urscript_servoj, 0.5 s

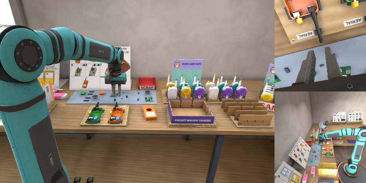R joints -41 -4 113 1 69 -13, 472 355 71, 2 3 -100, -80 60 0, 19. Base. Camera 97 -479 523, 47 77 -43, 85 -53 -2
servoj([-0.7080, -0.0767, 1.9809, 0.0127, 1.1973, -0.2286])
rq_move(210)
set_base([0.000, 0.000, 0.0000])

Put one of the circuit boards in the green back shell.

servoj([-0.8293, 0.0416, 1.8829, 0.0027, 1.0814, -0.0244])
rq_move(199)
set_base([0.000, 0.000, -0.0002])
